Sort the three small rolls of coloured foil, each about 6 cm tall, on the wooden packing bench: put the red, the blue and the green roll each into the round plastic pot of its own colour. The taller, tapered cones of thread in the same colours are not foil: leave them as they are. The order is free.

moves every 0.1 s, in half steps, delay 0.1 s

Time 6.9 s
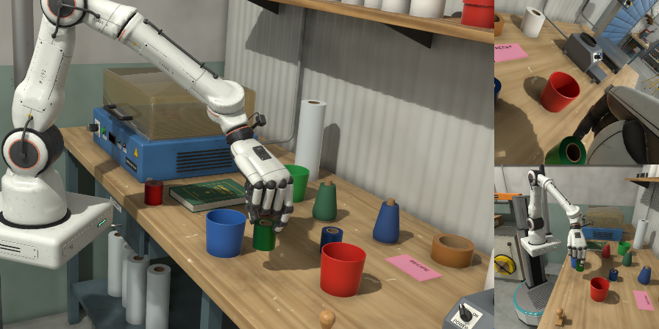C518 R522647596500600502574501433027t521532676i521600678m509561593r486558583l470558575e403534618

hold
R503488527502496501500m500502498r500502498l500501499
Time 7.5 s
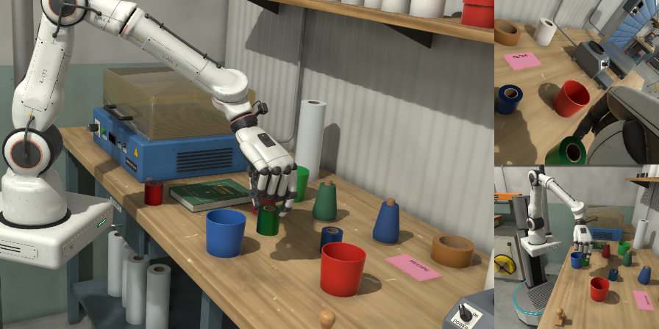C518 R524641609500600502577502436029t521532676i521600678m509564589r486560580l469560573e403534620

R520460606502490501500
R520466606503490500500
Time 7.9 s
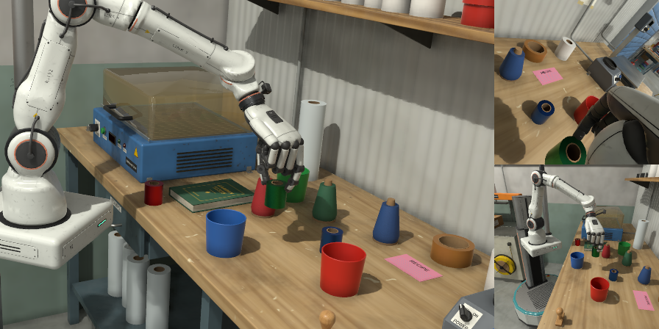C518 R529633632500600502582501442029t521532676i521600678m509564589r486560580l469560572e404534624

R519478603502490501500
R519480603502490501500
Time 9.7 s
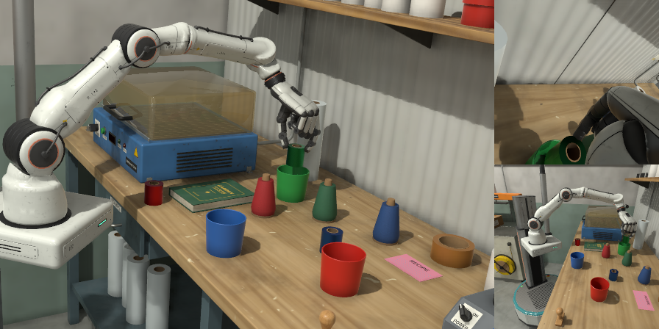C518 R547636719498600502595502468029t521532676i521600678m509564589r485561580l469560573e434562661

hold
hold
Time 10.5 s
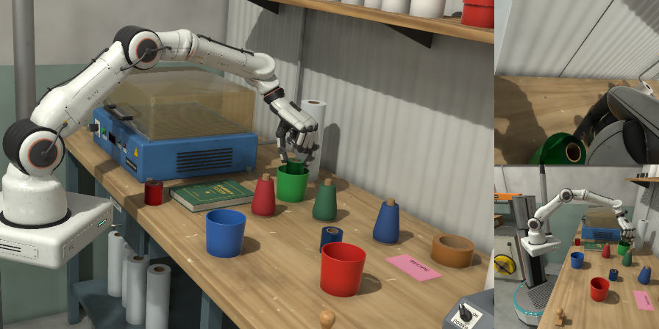C518 R547648718498600502595502468029t521532676i521600678m509564589r485561580l469560573e435563661

R496514499
R497508498
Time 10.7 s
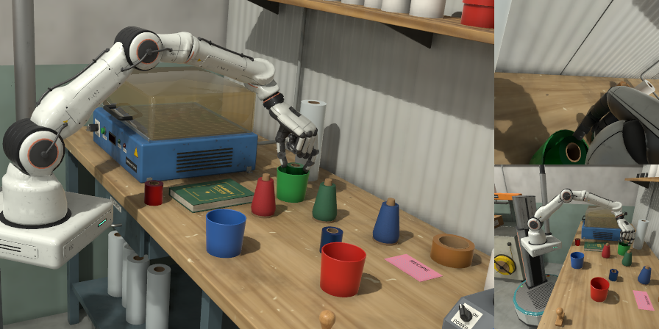C518 R547651718499600502595502468029t521532676i521600678m509564589r485561580l469560573e435563661

hold
hold
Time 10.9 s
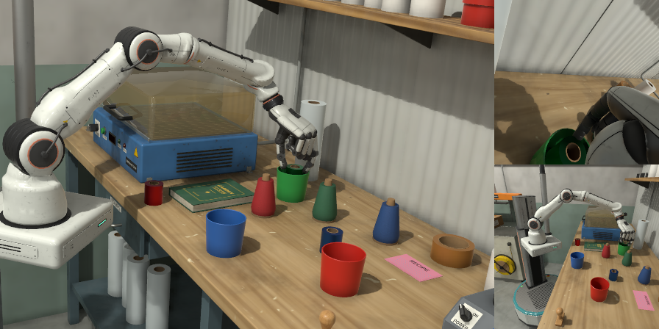C518 R547652717499600502595502468029t521532676i521600678m509564589r485561580l469560573e435563661

hold
Rt501512498i501488498
Rt500499500i500499500
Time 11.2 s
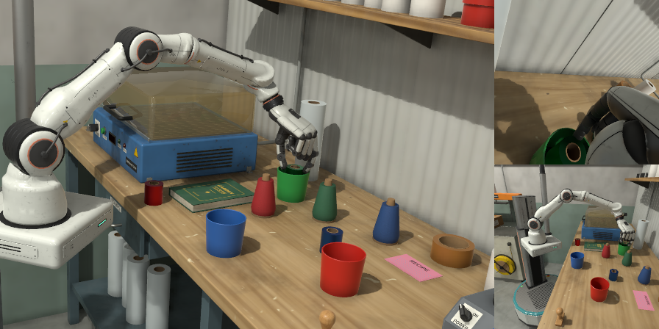C518 R547652717499600502595502468029t521532676i521600678m509564589r485561580l469560573e435563661

R496494499i500501500
Rt500499500i500501500
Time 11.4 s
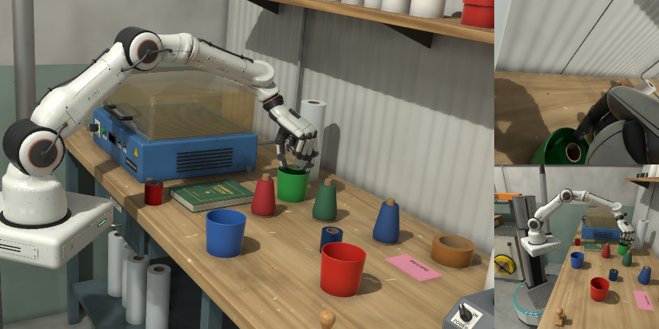C518 R547652717499600502595502468030t521532676i521601678m509564589r485561580l469560573e435563661

R498496499t500499500i500502500
Rt500498500i500502500
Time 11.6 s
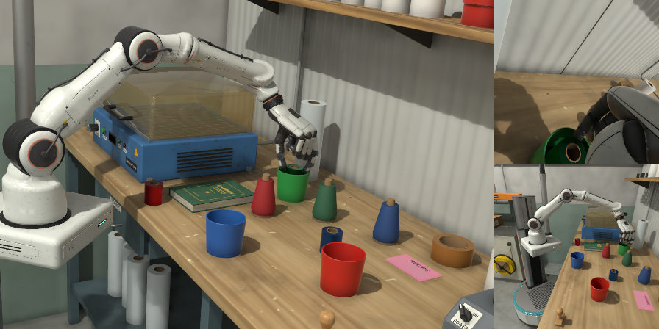C518 R547652718499600502595502468032t521530676i521602678m509564589r485561580l469560573e435563661

Rt500497500i500503500m500499505r500498503l500499502
Rm500498507r500498506l500500503
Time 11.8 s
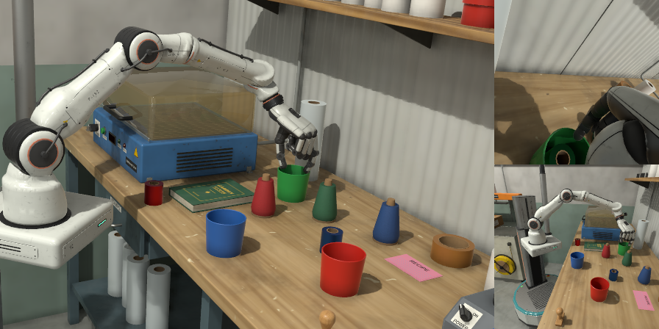C518 R547652718499600502595502468033t521530676i521602678m509564589r485561580l469560573e435563661

R497494498t500497500i500504500l500499502
R496476499t500491500i500511500m500499507r500499506l500499502
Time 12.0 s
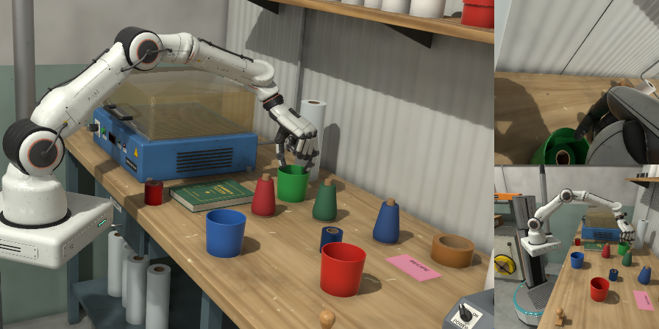C518 R547652718499600502595502468033t521529676i521603678m509563593r486559583l468559574e435563661

R485460497t500489500i500512500m500500507r500499506l502497505
R454460489t500494500i500506500m500500507r500499506l501499504
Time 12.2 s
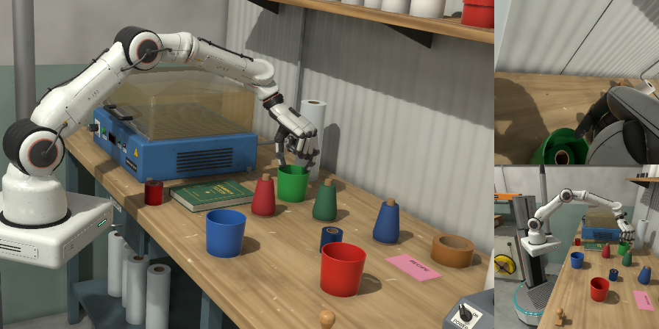C518 R547650718499600502595502468038t521526676i521607678m509562597r486558586l468558576e435563661

R422474478500502500500i501500500m500500505r500500503
R402486471t500501500i500498500r500500503l500500502
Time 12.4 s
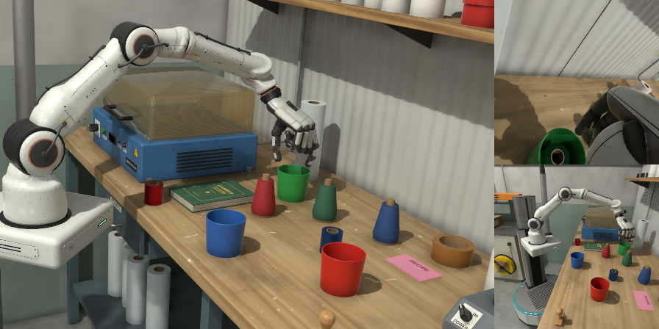C518 R541645716499600503595502468048t521519676i521614678m509562603r486557591l469557580e428555658

R396494469m500500502l500500502
R395500468499502502500l500500502
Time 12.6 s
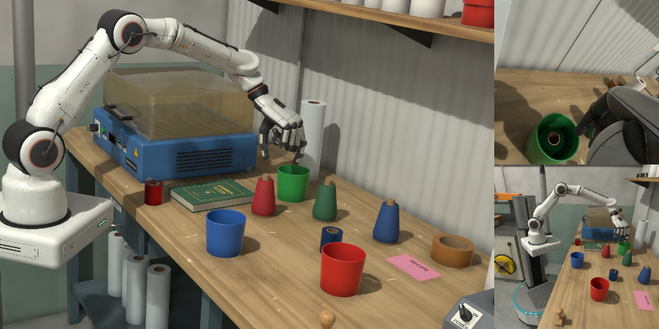C518 R533644714500600503594501467047t521520676i522613678m509562604r486557592l469557580e424551655

R392502469l501500502
R392504469498504503500
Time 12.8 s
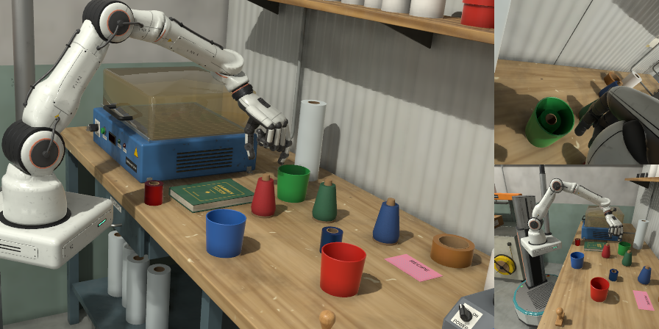C518 R521644711500600503594501466046t521520676i521612678m509562605r486557593l469557581e416545651

R390504467l501499502
R394506465498502503500
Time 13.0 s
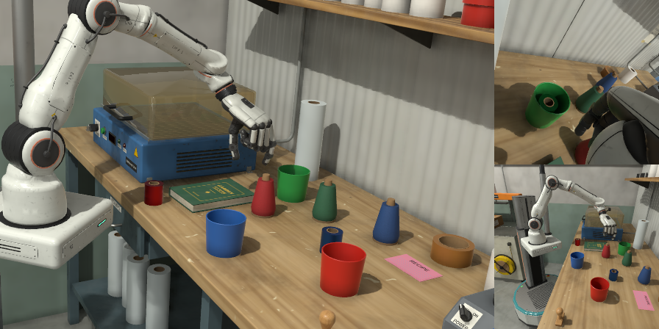C518 R510645707500600503594501465046t521520676i521612678m509562605r486557593l469557583e409540647

R399504466
R396506467499504504500
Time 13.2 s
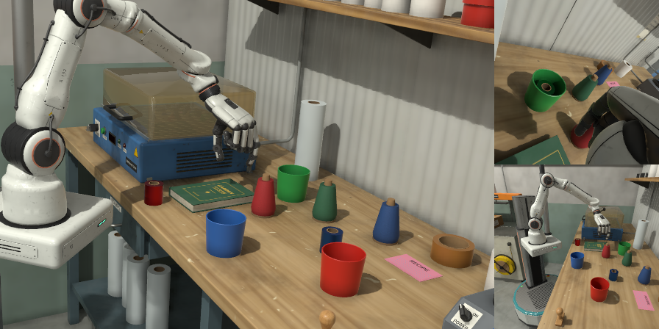C518 R498645704500600503594501465046t521520676i521612678m509562605r486557594l470556584e402537642

R394506465l500500501
R396508467
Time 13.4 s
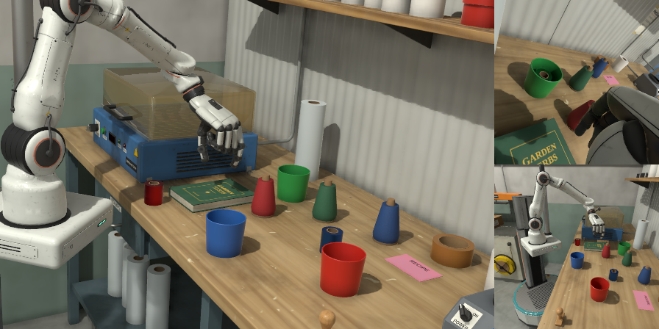C518 R487646700500600503593501464046t521520676i521612678m509562605r486557594l470556584e396534637

R397508465498502503500
R397510465
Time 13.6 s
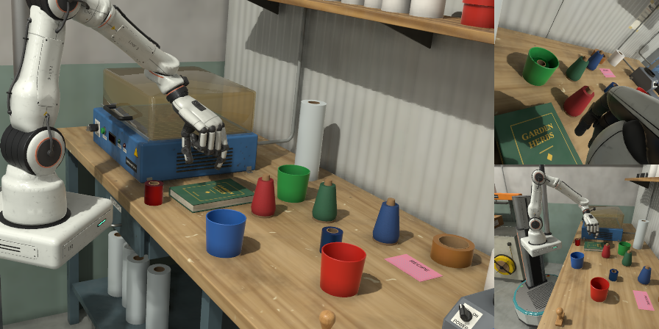C518 R473647696500600503593501463046t521520676i521612678m509562605r486557594l469556585e387532628

R399512466498502503500
R410508472499504504500
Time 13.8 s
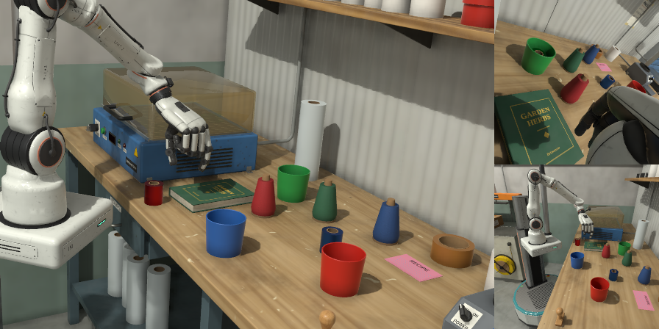C518 R462648692501600503593501462046t521520676i521612678m509562605r486557594l469556585e383531622

R423506477
R443502483
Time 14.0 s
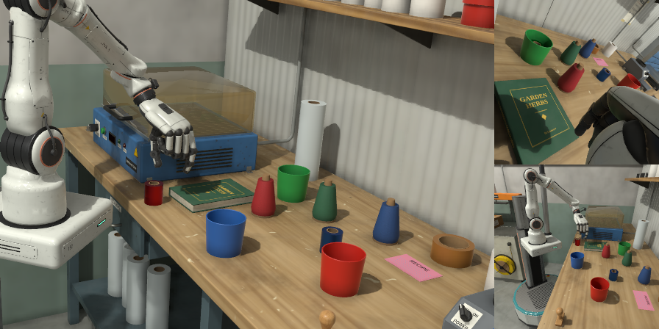C518 R454649690501600503592501461046t521520676i521612678m509562605r486557594l469556585e382531620

R461502489
R480500493
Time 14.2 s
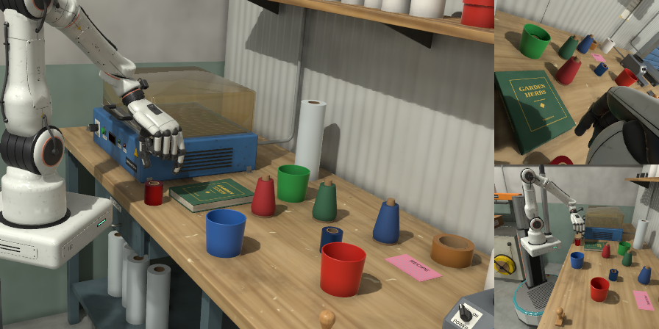C518 R448649688500600503592501461046t521520676i521612678m509562605r486557594l469556585e380531616

hold
hold
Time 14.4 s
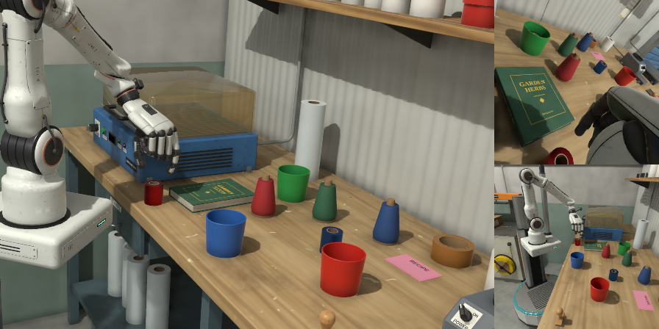C518 R445650688500600503592501461046t521520676i521612678m509562605r486557594l469556585e379531615

hold
R501500498500500500500
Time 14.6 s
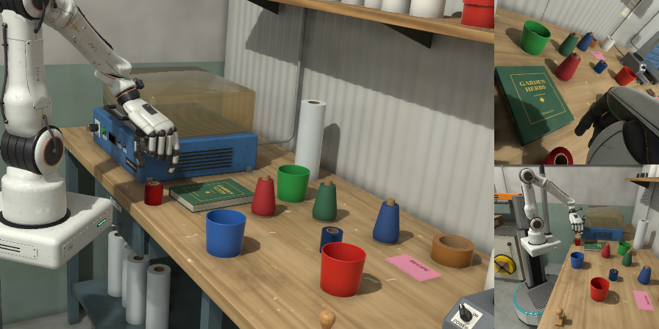C518 R445650688499600502592502461046t521520676i521612678m509562605r486557594l469556585e379531615

hold
R500512497
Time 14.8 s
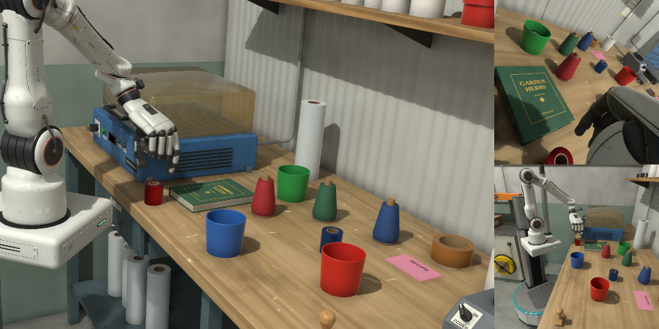C518 R445650688499600502592502461046t521520676i521612678m509562605r486557594l469556585e380531615

R500534497
R500548497
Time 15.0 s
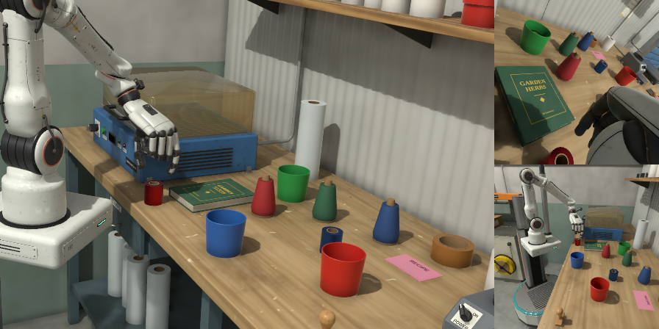C518 R445651688499600502592502461046t521520676i521612678m509562605r486557594l469556585e380531616

R498552496
R499542494
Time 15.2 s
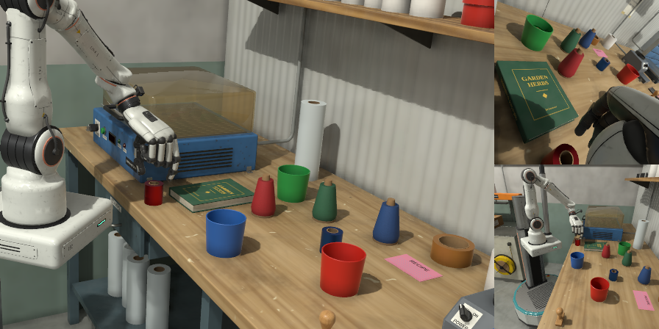C518 R445656687499600502592502461046t521520676i521612678m509562605r486557594l469556585e381531619

R501528496
R501514496
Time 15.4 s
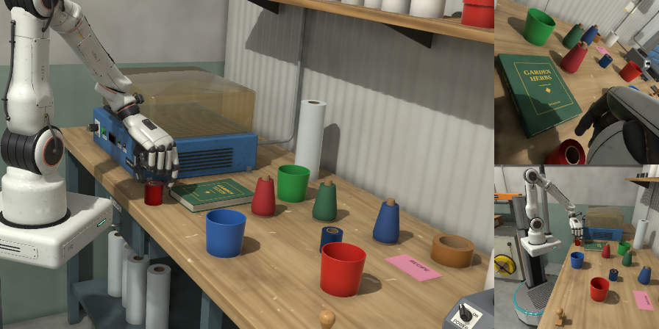C518 R445661687499600502592502461046t521520676i521612678m509562605r486557594l469556585e383531622

hold
hold
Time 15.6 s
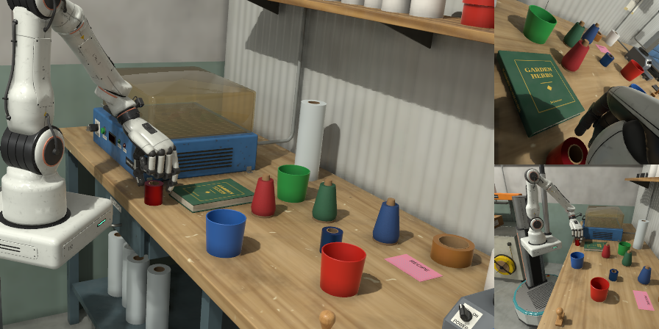C518 R445663687499600502592502461046t521520676i521612678m509562605r486557594l469556585e383531624

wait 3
R501500498
hold
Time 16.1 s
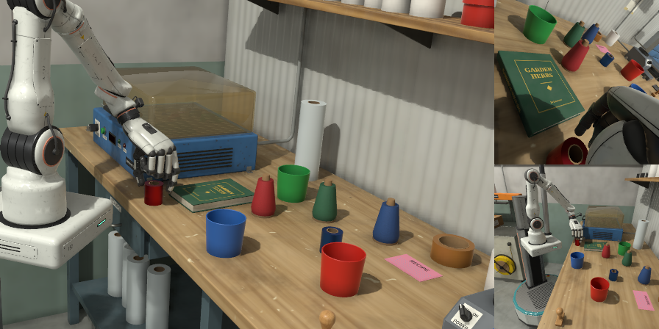C518 R445663687499600502592502461046t521520676i521612678m509562605r486557594l469556585e383531624

hold
Rt500501500
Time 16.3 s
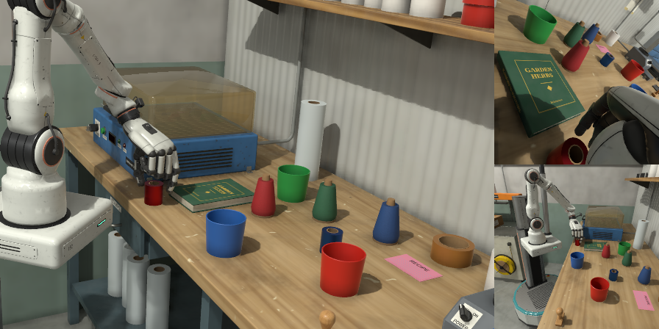C518 R445663687499600502592502461046t521520676i521612678m509562605r486557594l469556585e383531624

Rt500505500i500495500
hold
Rt500505500i500495500
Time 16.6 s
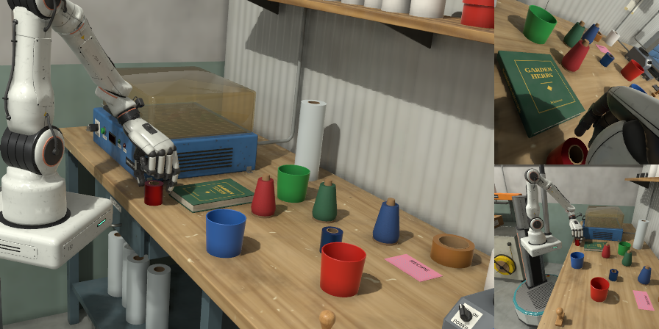C518 R445663687499600502592502461040t521524676i521609678m509562605r486557594l469556585e383531624

Rt500504500i500495500
Rt500504500i500495500
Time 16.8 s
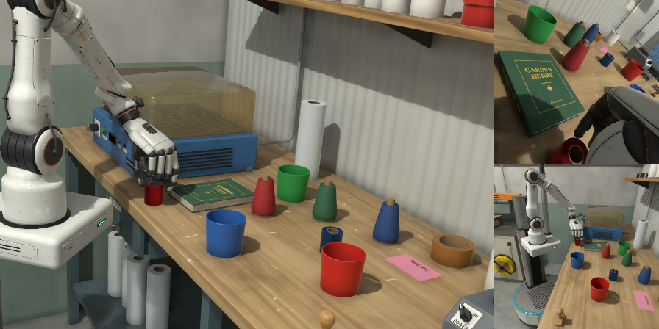C518 R445663687499600502592502461038t521526676i521607678m509562605r486557594l469556585e383531624

Rt500504500i500495500
Rt500504500i500495500
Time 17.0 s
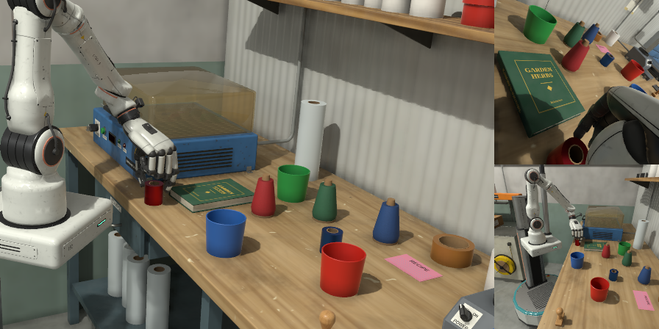C518 R445663687499600502592502461034t521528676i521604678m509562605r486557594l469556585e383531624

Rt500504500i500495500
Rt501504500i500495500
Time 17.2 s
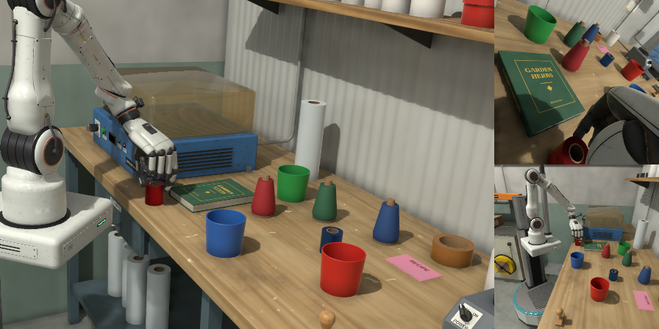C518 R445663687499600502592502461031t521530676i521601678m509562605r486557594l469556585e383531624

Rt501504499
Rt501514498i501486497m500500496r500500497l501500497
Rt502523495i503478494m500499495r500500496l501501496
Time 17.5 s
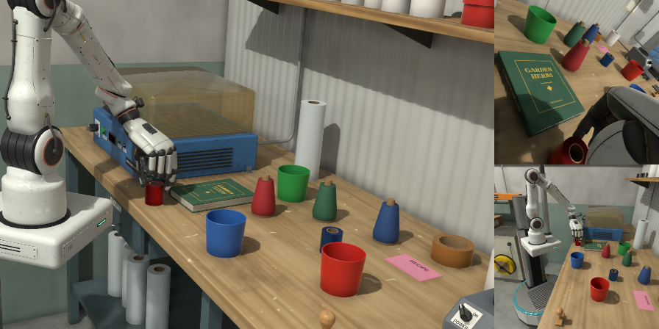C518 R445663687499600502592502461030t521530677i521601678m509562605r486557594l469556585e383531624

R500488497t501524494i503476493r500500496
R501472496t501526494i503475493m500500495r500500496l501501496
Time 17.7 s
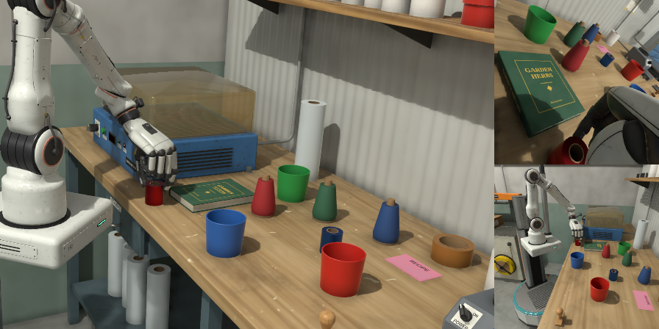C518 R445663687499600502592502461028t522531676i521599678m509562602r486557591l470556582e383531624

R515458483m500500495r500500496
R536450464500502500500r500501496l501501497
